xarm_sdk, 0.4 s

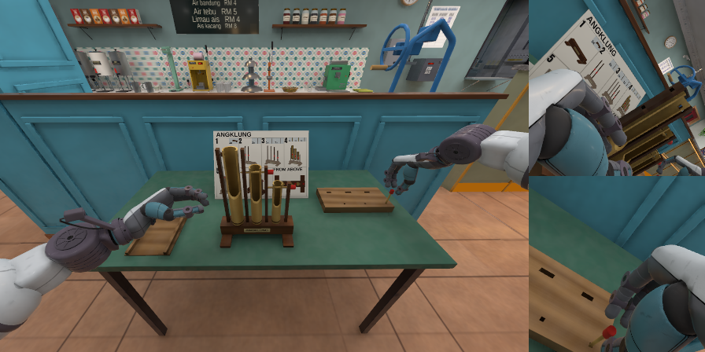R 804 -499 121, 0 0 -100, 100 0 0, 24, tips 21 36 154, 34 80 155, 9 80 155. L 618 176 203, 1 -100 -1, -100 -1 0, 20, tips 21 -38 153, 30 -78 154, 5 -78 155. Base. Head 0 33. Camera 264 0 522, 84 0 -55, 0 -100 0
right.set_servo_cartesian([804.4, -498.9, 121.3, 179.8, -0.2, 90.0])
right.set_gripper_position(171)
right.move_thumb(21.5, 35.8, 153.7)
right.move_index(33.9, 80.1, 154.8)
right.move_middle(8.8, 80.1, 154.8)
left.set_servo_cartesian([618.0, 175.9, 202.6, -153.7, -89.7, -115.6])
left.set_gripper_position(142)
left.move_thumb(21.1, -37.7, 153.0)
left.move_index(29.9, -78.1, 154.2)
left.move_middle(5.4, -78.0, 154.7)
base.move(0.0, 0.0, 0.0)
head.move(0.1, 33.1)

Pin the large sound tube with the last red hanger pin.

right.set_servo_cartesian([805.9, -499.0, 111.0, 179.8, -0.2, 90.0])
right.set_gripper_position(169)
right.move_thumb(21.4, 36.3, 153.7)
right.move_index(33.9, 80.1, 155.2)
right.move_middle(8.8, 80.2, 154.8)
left.set_servo_cartesian([618.0, 175.8, 202.7, -152.6, -89.7, -116.7])
left.move_thumb(21.0, -37.8, 153.0)
left.move_index(29.9, -78.5, 154.2)
